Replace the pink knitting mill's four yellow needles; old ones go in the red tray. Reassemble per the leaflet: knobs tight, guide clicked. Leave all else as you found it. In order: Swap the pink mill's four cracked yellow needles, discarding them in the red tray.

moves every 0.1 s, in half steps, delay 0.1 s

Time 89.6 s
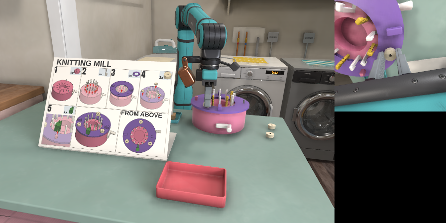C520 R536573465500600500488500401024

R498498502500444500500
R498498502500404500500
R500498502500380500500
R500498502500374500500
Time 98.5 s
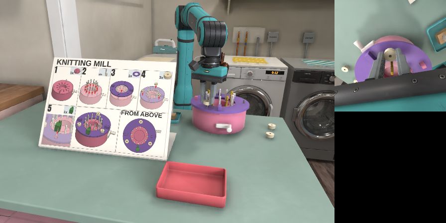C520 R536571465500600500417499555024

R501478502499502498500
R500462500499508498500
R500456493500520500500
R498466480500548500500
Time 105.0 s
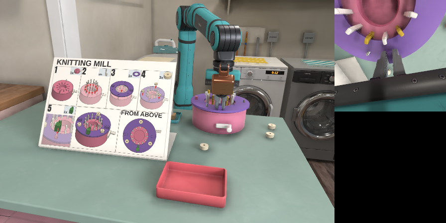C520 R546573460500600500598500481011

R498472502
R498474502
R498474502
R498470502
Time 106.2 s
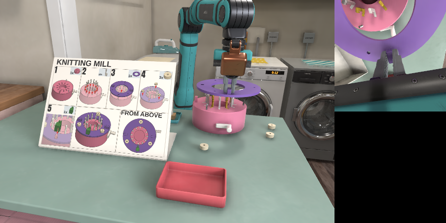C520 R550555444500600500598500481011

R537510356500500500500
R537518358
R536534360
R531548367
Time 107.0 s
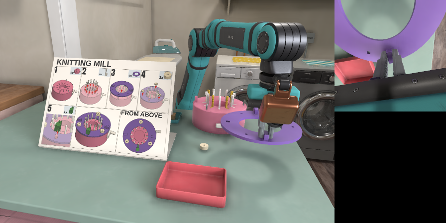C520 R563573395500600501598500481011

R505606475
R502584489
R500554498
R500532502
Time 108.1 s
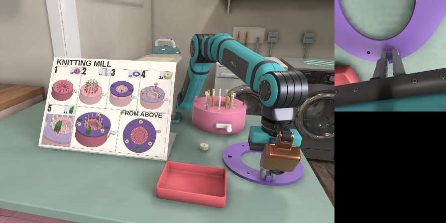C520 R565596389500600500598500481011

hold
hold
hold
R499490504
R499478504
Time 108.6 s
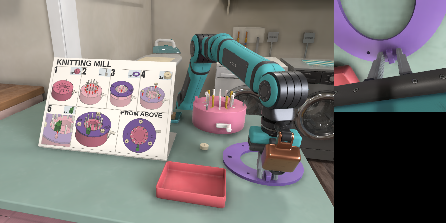C520 R565596389500600500598500481026

R499460515500504500488
R499442535500510500500
R499436566498520500500
R498440599498528500500
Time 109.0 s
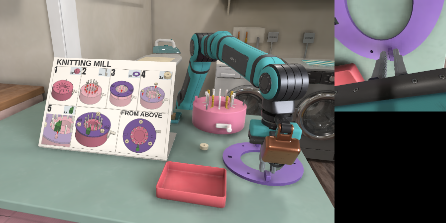C520 R565590391500600501598500478014

R498448620500536500500
R499450628500538500500
R497450627500540500500
R496448630500540500500
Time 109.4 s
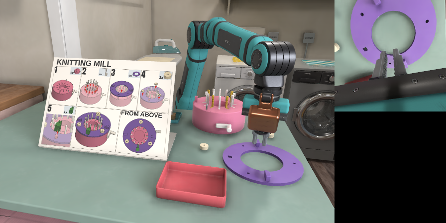C520 R565580411500600500591500458014

R495448630502540499500
R497450631502540499500
R498450630502540499500
R498452629500540500500
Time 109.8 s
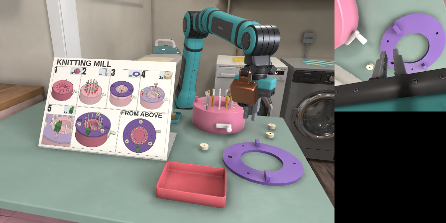C520 R564572435500600500577500436014

R496454630500538500500
R495458632501540501500
R496466631503540500500
R495476627503538500500
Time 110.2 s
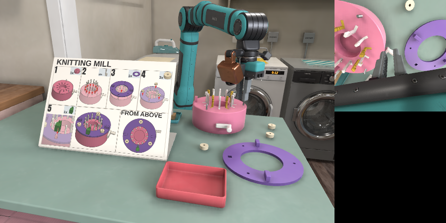C520 R564564459500600499558499419014

R495484615500534500500
R496490596500530500500
R499496572500522500500
R501502546503514499500
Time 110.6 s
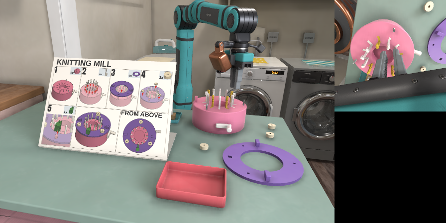C520 R563560480500600499538499407014

R499504525
hold
R499500504500500500500
hold
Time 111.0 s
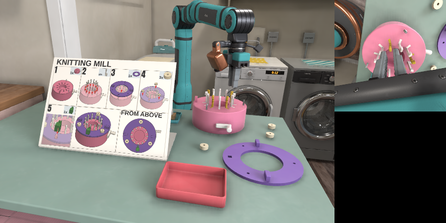C520 R563561486500600500532500405014

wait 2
R499514502
R499530504
R499542504
R499538502
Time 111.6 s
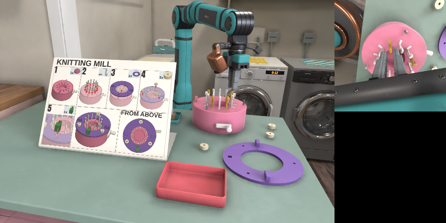C520 R563563486500600500532500405014

R499524502
hold
hold
hold
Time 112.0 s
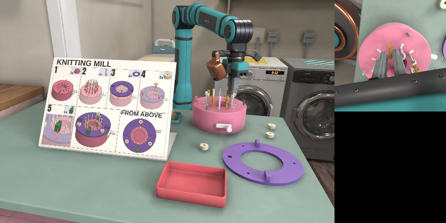C520 R563570486500600500532500405014

R499496502500500500486
hold
R499498502
hold
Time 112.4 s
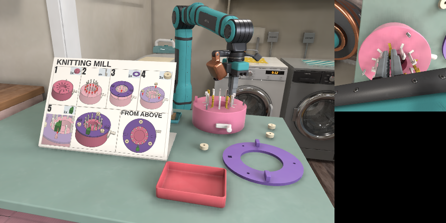C520 R563569486500600500532500405005

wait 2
R499484502
R499470502
R499456502
R499450502
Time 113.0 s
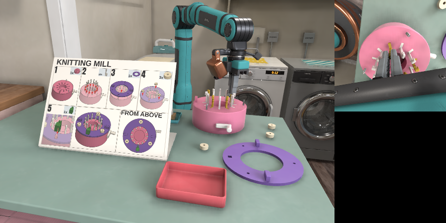C520 R563567486500600500532500405005

R499436502
R497426501
R494420494499498502500
R488428479499494504500
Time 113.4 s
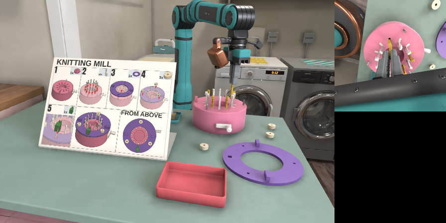C520 R563556486500600500532500405005

R475450445497488509500
R459474411495480515500
R448496384491474518500
R441510371490470520500
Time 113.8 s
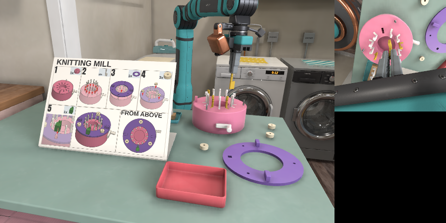C520 R559546477495600498539500408005

R439520367488470521500
R441528369487470520500
R444534368484470519500
R443536369483470518500
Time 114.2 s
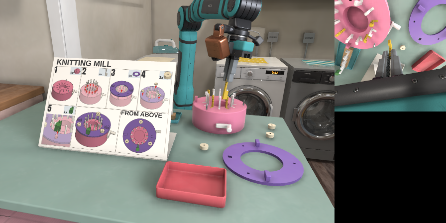C520 R550549456486599492553501415005

R443538369483470517500
R444538369483470517500
R445538370481470518500
R445538368480470517500
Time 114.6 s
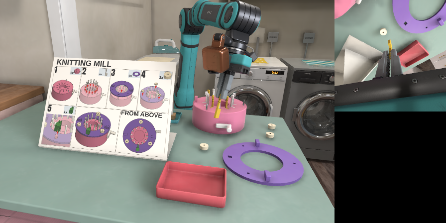C520 R539557428477595478570500429005

R446538368480470513500
R445538366479470512500
R445538368478470511500
R447538374479470512500
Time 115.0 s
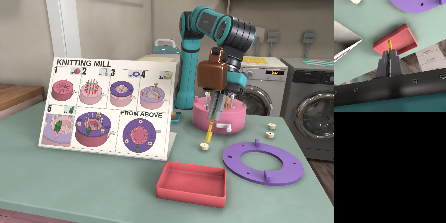C520 R529564404474589463582500443005

R455542389480474510500
R463548409483478507500
R476556440487486505500
R486558469
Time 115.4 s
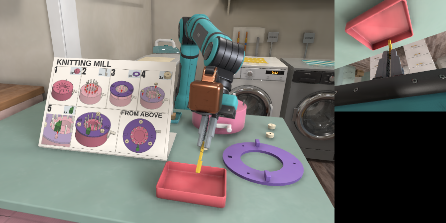C520 R520572382476583450591500458005

R493548490496496502500
R497532499
R499516503
hold
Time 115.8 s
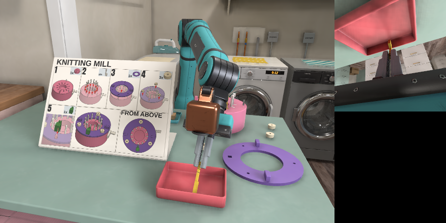C520 R519582378477581446592500461005

hold
hold
R498498501500500500515
hold
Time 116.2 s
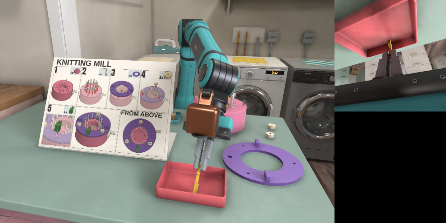C520 R519583378477581446592500461005

hold
R499496503
R499494503
R499484503
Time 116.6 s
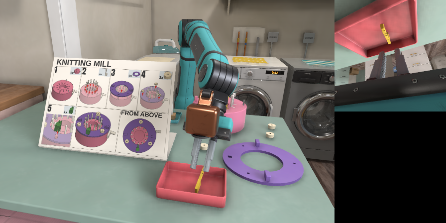C520 R519583378477581446592500461020

R500470506500500500494
R505452522502500499500
R510444546506498498500
R520450583512496493500
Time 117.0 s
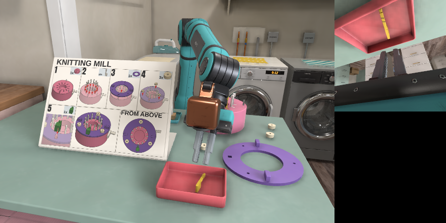C520 R519578380477582447592500461014

R529464616518496492500
R536472636522494491500
R539476646522494491500
R538476648524492491500
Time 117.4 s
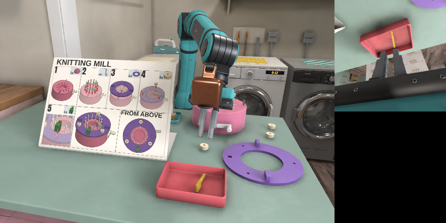C520 R524572397482587454593500464014

R537476650524492491500
R539476650524494491500
R539476649525494492500
R538474650525494492500
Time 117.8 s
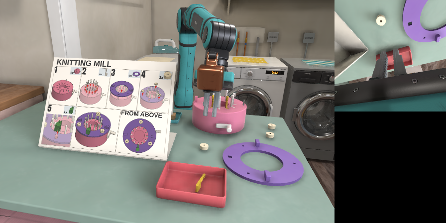C520 R531568424489593466595500468014

R537474650525492492500
R537474644525494492500
R534478632523494493500
R526484611519494494500
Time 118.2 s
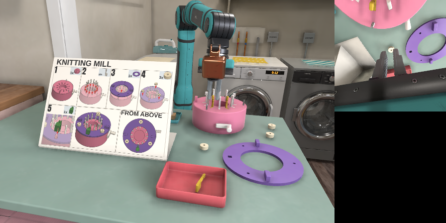C520 R539563454495598481596500472014

R513488592517496495500
R482494579514496496500
R445498574512498497500
R408506577510498498500
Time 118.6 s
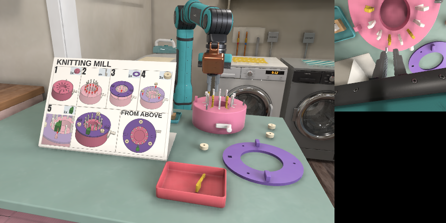C520 R539561471498600490597500475014

R388516580510498498500
R381530577510498500500
R386540573510498500500
R402542561508498500500
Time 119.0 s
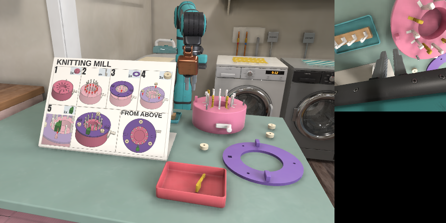C520 R519565485500600496597499477014

R421538550506498501500
R448532533
R471526517
R489516507
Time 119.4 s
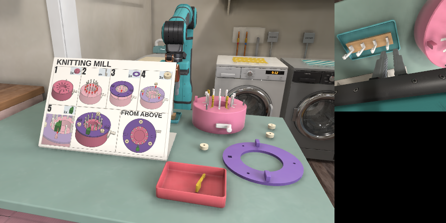C520 R506572493500600500597499478014

R497506503
hold
hold
hold
R500516502
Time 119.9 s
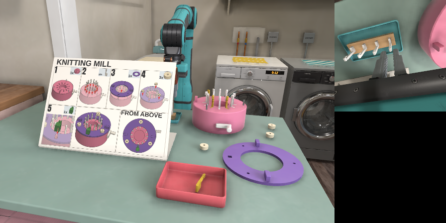C520 R505574493500600500597500478014

R500532502
R498542502500498500500
R498538502
R500524502
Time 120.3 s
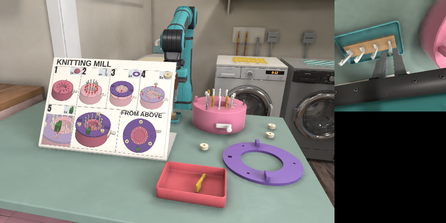C520 R505580493500600500598500478014

hold
hold
hold
R500498502500500500486
hold
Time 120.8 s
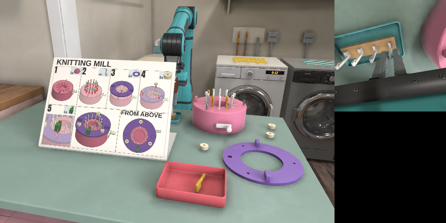C520 R505582493500600500598500478014

hold
hold
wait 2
R500490502
R500482502
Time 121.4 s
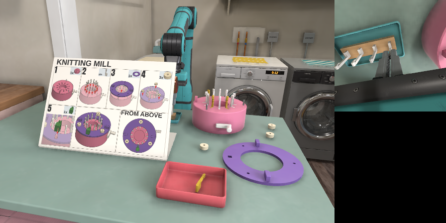C520 R505582493500600500598500478005

R500472502
R500466502
R504450501500502500500
R512434499500506500500
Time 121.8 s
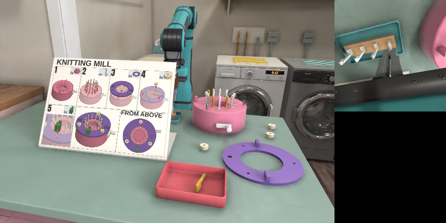C520 R505577493500600500598500478005

R538416498500520500500
R565406495500532500500
R587402493500544500500
R596404491499548498500
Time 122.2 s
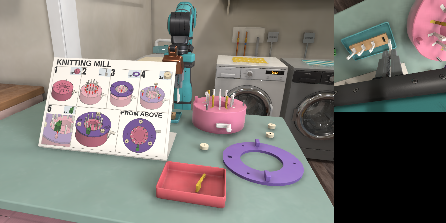C520 R511564493499600500595500468005

R605418491501552497500
R610436490501556497500
R618460489502560499500
R621478487500562500500
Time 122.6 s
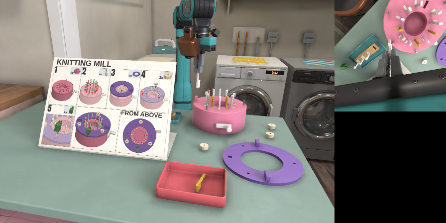C520 R533548490500600500576500435005

R622492487499562499500
R615498486500560497500
R599512489500550497500
R578530489501540498500
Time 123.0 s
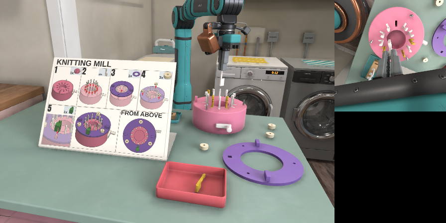C520 R554546488499600500546500411005

R549552494501524498500
R525566497501512498500
R506562500
R499544502498502499500
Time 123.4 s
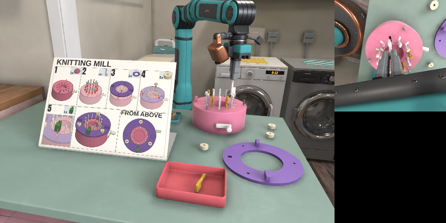C520 R563554486500600500533501406005

R497520501
R499506502
hold
hold
hold
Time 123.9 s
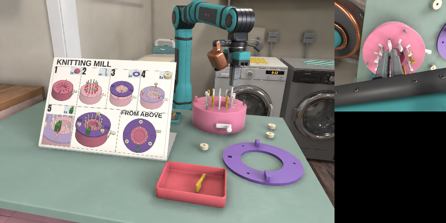C520 R563560486500600500532500405005

R497500503
R497504503
R497506503
R499506502
R499508502
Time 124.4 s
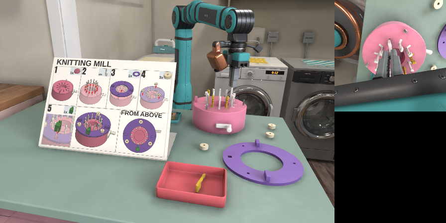C520 R563562486500600500532500405005

R499510502
R499510502
R499510502
R499508502
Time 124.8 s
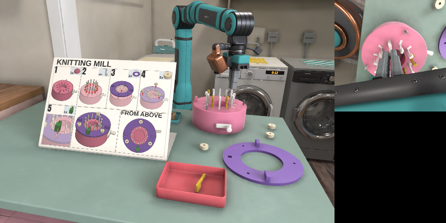C520 R563564486500600500532500405005

R499510502
R497508501
R497510501
R499508502
